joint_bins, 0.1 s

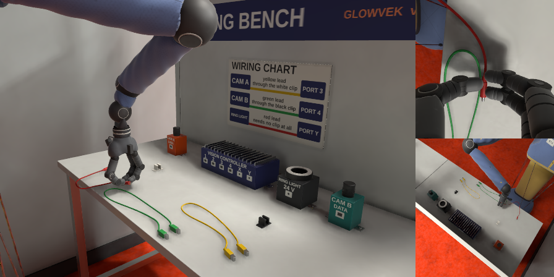R joints 79 34 -117 117 -63 -23 159, 540 -139 30, 0 0 -100, 98 19 0, 2, tips 0 -14 160, 15 9 161, -15 12 160. Torso joints 928. Base. Camera 41 -1172 518, 63 73 -28, 76 -65 1

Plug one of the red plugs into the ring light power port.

128 128 128 128 128 128 128 0 128 129 127 128 127 127 128 128 128 128 129 122 128
